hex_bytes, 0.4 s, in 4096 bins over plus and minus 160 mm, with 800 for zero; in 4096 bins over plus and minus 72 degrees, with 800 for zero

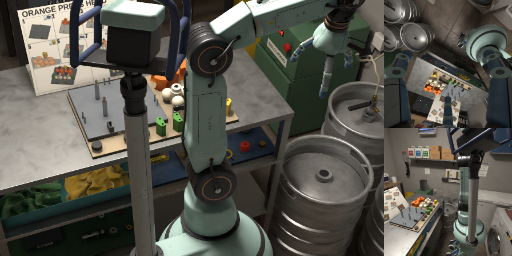R 379 975 1258, -3 100 7, -91 0 -41, 142, tips 0 -82 147, 71 41 147, -71 41 147. Base. Camera 1444, 3 69 73, 100 -4 0

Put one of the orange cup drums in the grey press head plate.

8008008008008008000008008008008008008008008008008CD6EA7DD
